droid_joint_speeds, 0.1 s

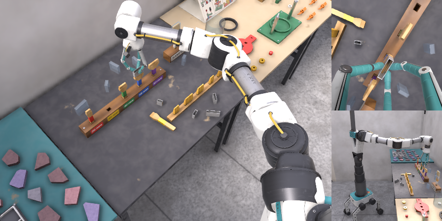R joints 70 71 -62 67 83 -96 33, 510 -690 156, -3 4 -100, 78 -63 -5, 11, tips 0 -14 200, 8 7 199, -8 7 199. Torso joints 370. Base. Camera 307 160 1188, 5 -53 -84, -100 -10 0

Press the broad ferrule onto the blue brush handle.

[-0.19, 0.24, 0.01, 0.47, -0.01, 0.32, 0.24, 1.00, 0.000, 0.060, -0.020, -0.080, -0.040, -0.030, 0.080, -0.040, -0.030, 0.000, 0.000, 0.000, 0.00]
